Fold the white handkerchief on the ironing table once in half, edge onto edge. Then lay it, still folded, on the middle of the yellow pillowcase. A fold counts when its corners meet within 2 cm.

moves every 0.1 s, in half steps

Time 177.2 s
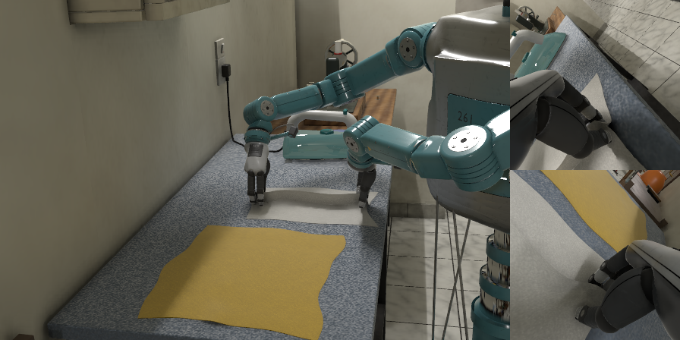C518 R496647622500600499478499403011t515528624i521558626m504550625e556593688 L557647611488599505479502402000t516465623i519450625m505449624e593596527

Rt502520494i499487495m501494496 Lt503474490m500508496
Rt503528490i499481492m501492495
Ri499486494
Ri498489495m500493497 Li500519492m500509496
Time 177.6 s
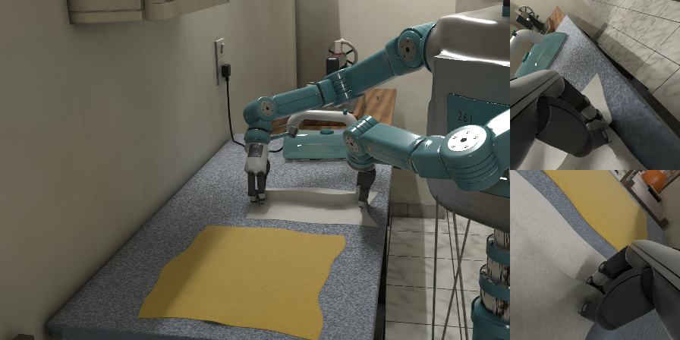C518 R496648623500600500478500403000t516534623i521550623m504548624e556593688 L557647611488599505479502402000t516464624i519449625m504449625e593596527

Rt502523491i498489495m500492497
Rt503524491i499487494m501491496 Lt503473489i499519491m501510496
Rm502490496 Li499520491
R500506500t503525490 Lm501510495
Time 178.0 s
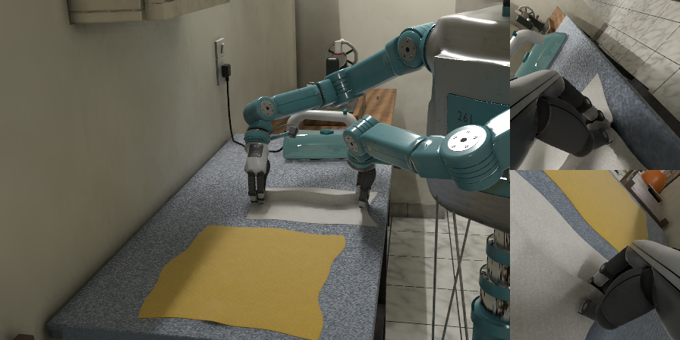C518 R496648623500600500478500402000t516534623i520550624m505548625e555593688 L557647612488599505479502402000t516465624i522451625m504450625e593596527

Ri499486494 Lt502472488
R502504500 Lt502471488m501510495
hold
Rm499490495
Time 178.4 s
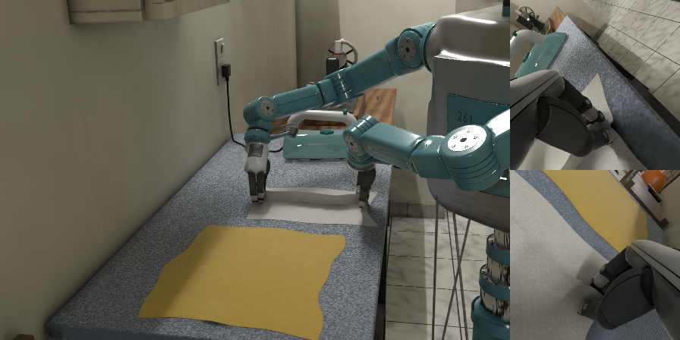C518 R496647622500600500478500402000t516534624i520550624m506547625e555593688 L557647612488599505479502402000t517465624i522451625m505450625e593596527

R500504500t503526490
Ri500486494
Rt503527489i500485493
hold
Rt504528489
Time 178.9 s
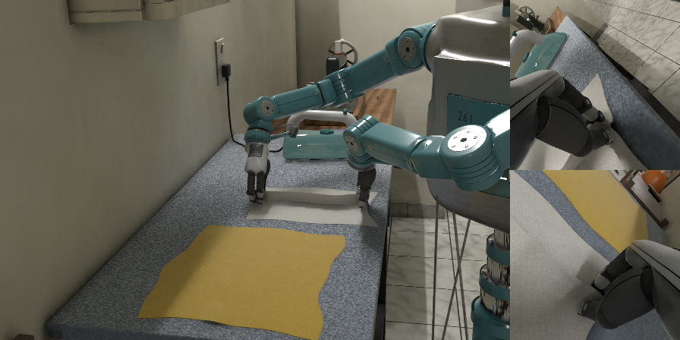C518 R496647622500600500478500402000t515534624i518550624m502547625e555593688 L557647612488599505479502402000t517465624i522451625m505450625e593596527

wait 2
R500496502 L499502496
R500490502 L499494496
R498484502i501484493 L499486496
R498480500 L500480500t501473490i497517492m500509495
